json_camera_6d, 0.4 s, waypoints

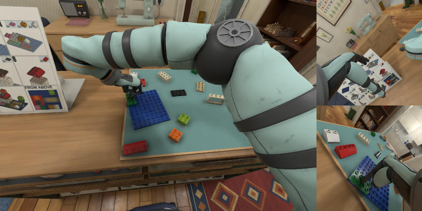R -92 -33 429, -5 64 77, 94 -23 25, 0, tips 18 56 63, 17 28 99, 2 34 70. L -323 -161 135, -5 64 77, 14 76 -63, 81, tips 13 10 103, 18 -89 104, 3 -90 105. Base. Head -9 32. Camera 348, 5 -64 -77
{"right": {"position": [-0.092, -0.033, 0.429], "rotation": [-0.334, -0.736, 0.588, 0.941, -0.226, 0.251], "gripper": 0.000, "thumb": [0.018, 0.056, 0.063], "index": [0.017, 0.028, 0.099], "middle": [0.002, 0.034, 0.070]}, "left": {"position": [-0.323, -0.161, 0.135], "rotation": [0.989, -0.078, 0.127, 0.141, 0.764, -0.629], "gripper": 0.081, "thumb": [0.013, 0.010, 0.103], "index": [0.018, -0.089, 0.104], "middle": [0.003, -0.090, 0.105]}, "base": [0.000, 0.000, 0.000], "head": [-0.149, 0.551]}

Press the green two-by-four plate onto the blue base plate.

{"right": {"position": [-0.091, -0.030, 0.433], "rotation": [-0.334, -0.736, 0.589, 0.941, -0.226, 0.250], "gripper": 0.000, "thumb": [0.017, 0.041, 0.068], "index": [0.015, 0.036, 0.104], "middle": [0.005, 0.036, 0.063]}, "left": {"position": [-0.323, -0.162, 0.135], "rotation": [0.989, -0.078, 0.127, 0.141, 0.765, -0.628], "gripper": 0.081, "thumb": [0.013, 0.010, 0.103], "index": [0.018, -0.089, 0.104], "middle": [0.003, -0.090, 0.105]}, "base": [0.000, 0.000, 0.000], "head": [-0.149, 0.551]}
